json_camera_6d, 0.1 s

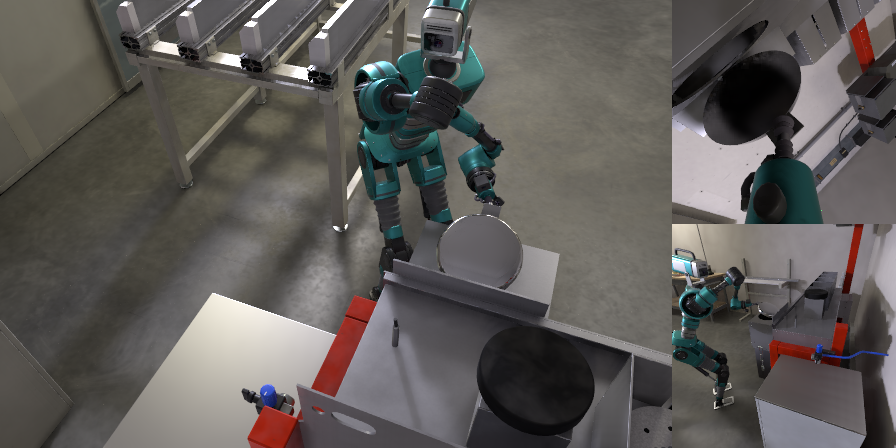R 367 -28 1247, 6 71 -70, 90 -34 -27, 40. Camera 1894, -4 -69 -72
{"arm": {"position": [0.367, -0.028, 1.247], "rotation": [0.426, 0.620, 0.659, 0.903, -0.336, -0.268], "gripper": 0.040}}

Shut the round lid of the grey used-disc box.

{"arm": {"position": [0.375, -0.014, 1.278], "rotation": [0.415, 0.551, 0.724, 0.893, -0.400, -0.208], "gripper": 0.040}}
